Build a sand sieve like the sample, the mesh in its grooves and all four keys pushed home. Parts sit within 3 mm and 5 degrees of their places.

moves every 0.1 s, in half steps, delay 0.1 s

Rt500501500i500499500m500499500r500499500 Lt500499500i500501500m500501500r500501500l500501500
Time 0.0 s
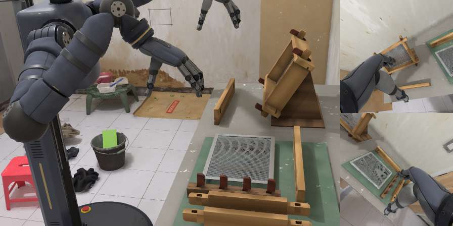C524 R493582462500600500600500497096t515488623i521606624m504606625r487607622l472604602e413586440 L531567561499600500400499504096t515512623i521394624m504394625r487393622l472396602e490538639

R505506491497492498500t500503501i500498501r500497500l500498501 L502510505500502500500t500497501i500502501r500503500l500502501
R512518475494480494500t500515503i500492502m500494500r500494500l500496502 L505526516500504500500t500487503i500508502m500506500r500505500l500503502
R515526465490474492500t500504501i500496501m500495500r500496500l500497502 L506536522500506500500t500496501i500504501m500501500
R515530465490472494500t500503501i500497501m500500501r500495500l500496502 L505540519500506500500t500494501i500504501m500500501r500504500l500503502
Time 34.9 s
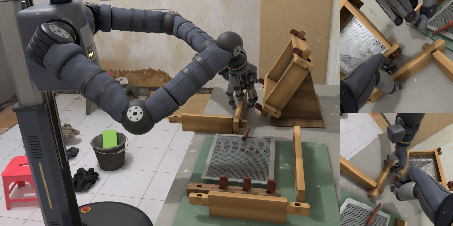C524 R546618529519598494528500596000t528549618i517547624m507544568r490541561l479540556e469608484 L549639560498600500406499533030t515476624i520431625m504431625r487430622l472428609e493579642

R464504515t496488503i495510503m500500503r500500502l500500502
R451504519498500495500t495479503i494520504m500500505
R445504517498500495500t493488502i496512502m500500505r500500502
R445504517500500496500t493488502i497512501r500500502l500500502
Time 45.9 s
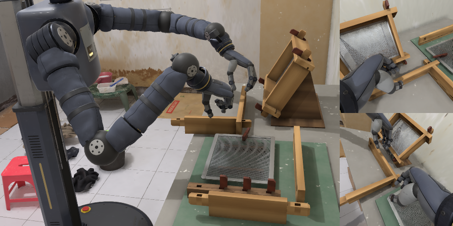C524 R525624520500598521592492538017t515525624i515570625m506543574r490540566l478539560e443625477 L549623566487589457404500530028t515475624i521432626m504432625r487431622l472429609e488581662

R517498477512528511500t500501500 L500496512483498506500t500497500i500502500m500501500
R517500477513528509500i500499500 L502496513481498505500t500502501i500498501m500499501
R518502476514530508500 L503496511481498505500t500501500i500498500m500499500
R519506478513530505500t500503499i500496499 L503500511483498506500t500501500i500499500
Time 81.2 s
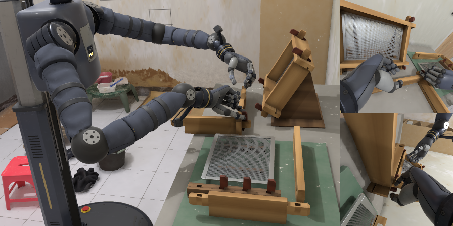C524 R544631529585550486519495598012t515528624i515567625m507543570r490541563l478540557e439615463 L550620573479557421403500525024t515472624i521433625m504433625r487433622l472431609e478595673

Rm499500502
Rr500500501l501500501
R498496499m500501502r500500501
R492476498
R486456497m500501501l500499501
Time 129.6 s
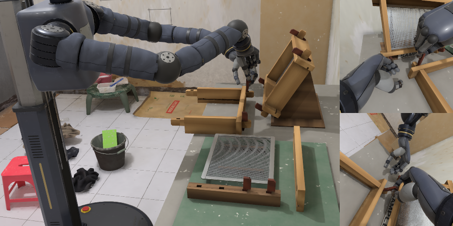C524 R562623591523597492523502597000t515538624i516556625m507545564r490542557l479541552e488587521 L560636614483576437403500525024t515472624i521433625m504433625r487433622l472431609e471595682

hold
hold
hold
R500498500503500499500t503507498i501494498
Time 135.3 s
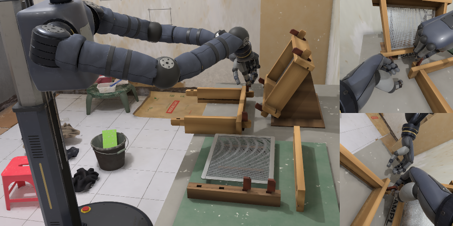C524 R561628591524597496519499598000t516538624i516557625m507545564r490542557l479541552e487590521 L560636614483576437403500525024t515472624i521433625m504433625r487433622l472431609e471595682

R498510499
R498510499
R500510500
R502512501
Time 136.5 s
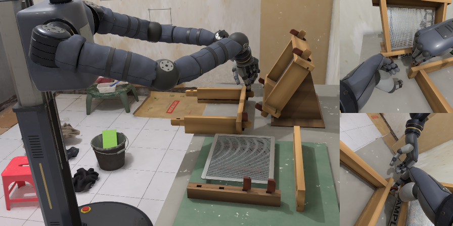C524 R561632592525597496519499598000t515538624i516557625m507545564r490542557l479541552e486592521 L560636614484576437403500525024t515472624i521433625m504433625r487433622l472431609e471595682

Rt500497500i499502500
Rt500496500i499503500
Rt500491500i499507500m500500502r500500502l500500502
Rm500499505r500500503l500500503
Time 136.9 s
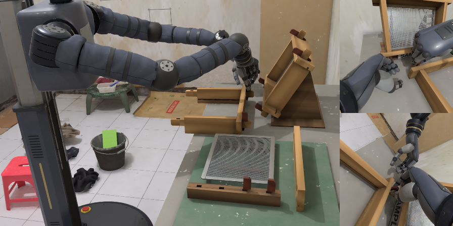C524 R561633592524597496519499598003t515534624i516560625m507545564r490543558l479541552e486592521 L560636614483576437403500525024t515472624i521433625m504433625r487433622l472431609e471595682

Ri500505500m500500504r500498506l500499503
Ri500502500m499501504l500500503
Rm499501503r500500502l500500502
Rr500500502l500500502
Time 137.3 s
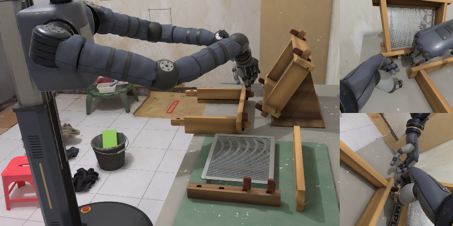C524 R561633592524597496519499598012t515528624i515566625m507545569r490541563l478540556e486592521 L560636614483576437403500525024t515472624i521433625m504433625r487433622l472431609e471595682

Rm500500502r500500502
Rm500500502
Rr500499501l501499501
Rm500500501
R500496500m500499501 L500496500
R500486500l500499501e501484498 L500486500e501480503
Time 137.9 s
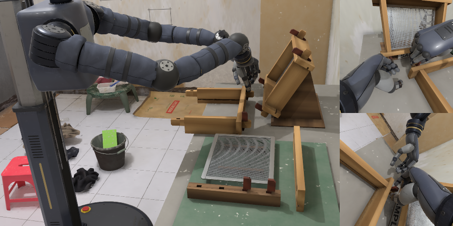C524 R561633592524597496519499598013t515527624i515566625m506545573r490540566l479540559e486592521 L560636614483576437403500525024t515472624i521433625m504433625r487433622l472431609e471595682

R498470499m500499501e501468498 L500470500e501464503
R499456497e501458498 L498456499e500456500
R498448499m500500501e501454498 L498448499e499454502
R500450500e503454499 L500450500e501454503
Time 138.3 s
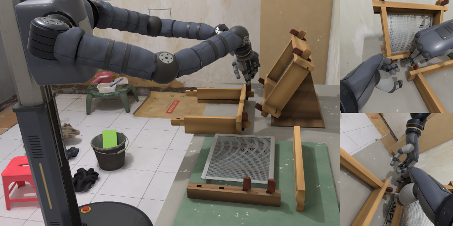C524 R561625592525597496519499598012t515527624i515566625m506543574r490540566l478539560e486587521 L560629614483576437403500525024t515472624i521433625m504433625r487433622l472431609e472588682

R500460500e500460500 L500460500e500460500
R501462498e500460500 L500462500e498462499
R500458500e500458500 L500458500e500458500
R500456500e500458500 L498458499e500458500
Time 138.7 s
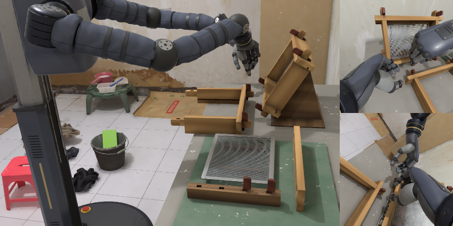C524 R562616592524597496519499598012t515527624i515566625m506543574r490540566l478539560e486577521 L560619614484576437403500525024t515472624i521433625m504433625r487433622l472431609e472579682

R498458499e500460500 L498458499e500460500
R500460500e500460500 L500460500e500460500
R500468500e499464502 L500466500e500464500
R500480500e497472501 L500480500e499472497
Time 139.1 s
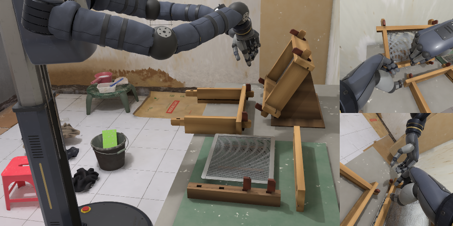C524 R561607592525597496519499598012t515527624i515566625m506543574r490540566l478539560e486568521 L560610614484576437403500525024t515472624i521433625m504433625r487433622l472431609e472570682

hold
hold
hold
hold
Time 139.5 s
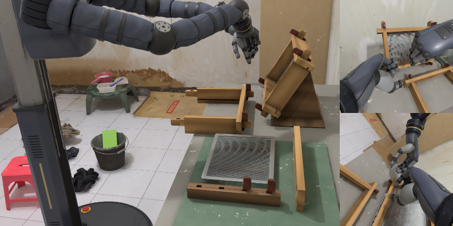C524 R561605592524597496519499598012t515527624i515566625m506543574r490540566l478539560e486565521 L560609614483576437403500525024t515472624i521433625m504433625r487433622l472431609e472567682

hold
Rt500499500i500501500
Rt500492501i500510502m499501507
Rt500478502i503524502m499512532
Rt500468500i506532500m498540548
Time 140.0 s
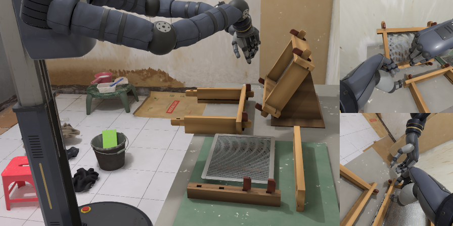C524 R561605592524597496519499598021t514523625i515573627m506544579r490540566l478539560e486565521 L560609614484576437403500525024t515472624i521433625m504433625r487433622l472431609e472567682

Rt501470497i506525497m500553539
Rt501481496i505516496m501548517
Ri503507498m502527502
Rm501512499
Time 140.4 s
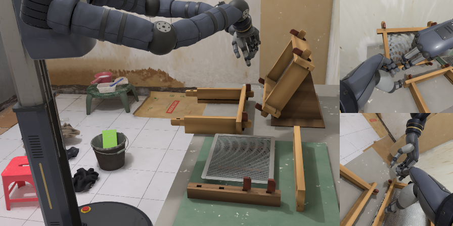C524 R561605592524597496519499598096t515489623i523605624m506602626r490540566l478539560e486565521 L560609614484576437403500525024t515472624i521433625m504433625r487433622l472431609e472567682

Rt500499500
hold
hold
hold
hold
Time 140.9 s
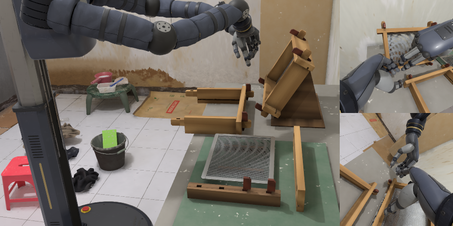C524 R561605592524597496519499598096t515488623i524606624m506606625r490540566l478539560e486565521 L560609614484576437403500525024t515472624i521433625m504433625r487433622l472431609e472567682

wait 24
R485500473t500507501i500493501m500494500 L487502511
R469502449t500509501i500491501 L474506522
R462502436m500494500 L468508525
R463498438t500504501m500498501 L468506521
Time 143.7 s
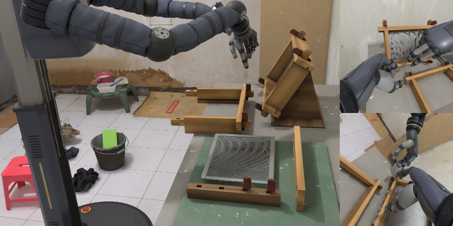C524 R557606585525597496519499598089t515495624i523598625m506601625r490540566l478539560e485567513 L557610617484576437403500525024t515472624i521433625m504433625r487433622l472431609e469567685

R465502439t500510502i500495501m500494501r500501499l501501499 L469506524
R466508442t500504500i500496500m500495500r500501500l501500500 L468508525
R468506446499496502500 L470512522498498503500
R470502447496490503500 L472512514497496510500
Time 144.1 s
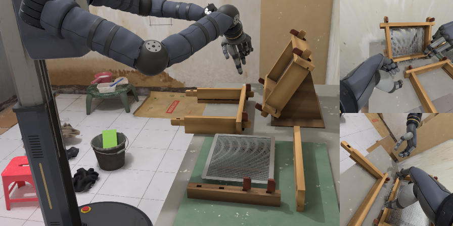C524 R550606572525597496519499598077t515502625i523593625m506595625r490541566l479539559e480572498 L550611622484576437403500525024t515472624i521433625m504433625r487433622l472431609e463567691

R473502451492484502500t500508501i500495501m500495500r500500499l500500499 L473514508496494511500
R472506452488478505500t500504500i500496500r500499500l500501500 L474516506493494512500
R471508454488476505500m500495500 L476518507493494512500
R470506456490476506500t500502500i500499500m500499500 L477516508493494512500
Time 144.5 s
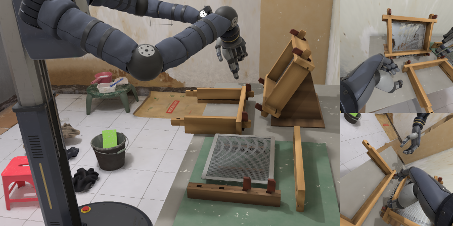C524 R544607561524597493506505600068t515506625i523589626m506590625r490540566l479539559e476572489 L544614624480572433402492521024t515472624i521433625m504433625r487433622l472431609e458567694

R468506455490476506500t500501500i500498500m500497500 L476518507493494512500
R468506450488476505500t500503500i500497500 L477518505492494514500
R466508449488476505500t500509500i500495500m500495500r500501498l500500498 L475516504494494515500
R467508452488476505500t500503500i500495500m500495500r500501500l500499500 L475516504495494513500
